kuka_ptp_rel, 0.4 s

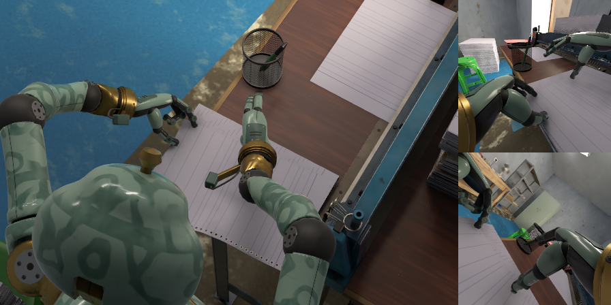R joints 105 -13 38 76 16 35 -45, 518 108 64, 41 22 -89, 78 43 46, 81, tips 13 -10 103, 18 89 104, 3 90 105. L joints 109 46 12 77 48 -42 -73, 449 221 31, -12 -71 -69, -99 14 2, 22, tips 13 -18 104, 14 -68 105, 5 -37 57. Torso joints 659. Camera -35 -206 1309, 35 23 -91, 54 -84 -1

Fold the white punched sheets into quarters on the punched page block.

R: PTP_REL {A1 -0.12, A2 -0.03, A3 -0.05, A4 -0.27, A5 0.01, A6 -0.20, A7 -0.03}
L: PTP_REL {A1 -2.83, A2 -2.67, A3 -0.39, A4 -6.74, A5 -2.51, A6 -6.47, A7 2.69}
L: GRIP(32.4)
L: SET_thumb({thumb_x -0.9, thumb_y 10.0, thumb_z 0.7})
L: SET_index({index_x -0.7, index_y -6.3, index_z 0.2})
L: SET_middle({middle_x 0.0, middle_y 0.0, middle_z 5.5})
